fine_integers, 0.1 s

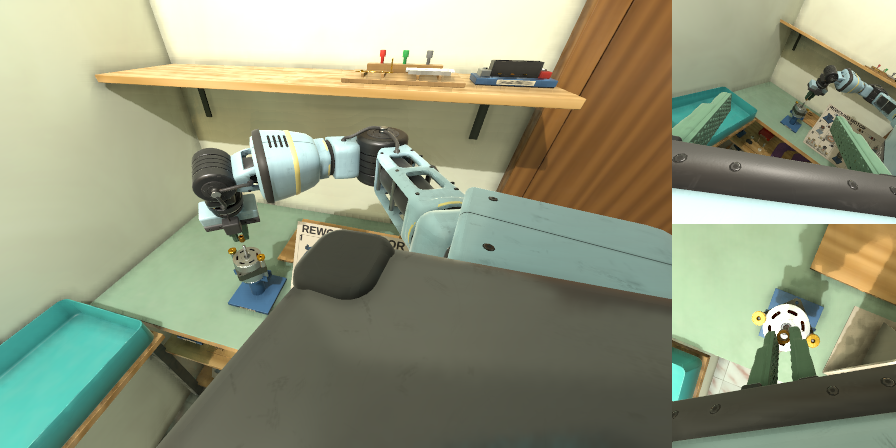R 507 -353 237, 25 -22 -94, -67 -74 0, 14. L 274 349 470, 62 -78 -7, -75 -62 21, 110. Base. Head -61 39. Camera 83 -75 633, 38 -68 -63, -87 -49 0
50683,-35336,23749,27874,-10683,4724,1374,27363,34918,47025,17739,-6290,14976,11000,0,0,0,-10631,6758

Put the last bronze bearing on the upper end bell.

50772,-35254,23359,27888,-10671,4745,725,27358,34925,47044,17735,-6292,14977,11000,-9,-4,-3,-10625,6759
